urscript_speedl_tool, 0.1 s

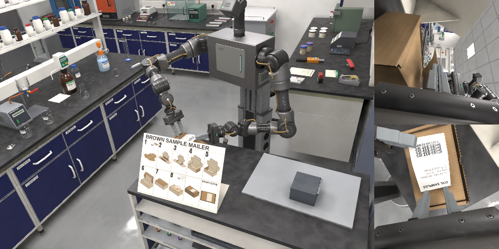R -134 990 1464, 27 92 -27, -71 0 -70, 30. L -34 990 1402, -95 -2 -32, -2 -99 11, 0. Base. Camera 1995, -5 54 84, 100 9 0

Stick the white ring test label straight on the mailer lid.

speedl(in_tool([0.012, -0.002, 0.010, 0.01, -0.06, 0.00]), a=5) # right
rq_move(186) # right
speedl(in_tool([0.000, 0.000, 0.000, -0.03, -0.03, 0.01]), a=5) # left
rq_move(252) # left
set_base([0.000, 0.000, 0.00])
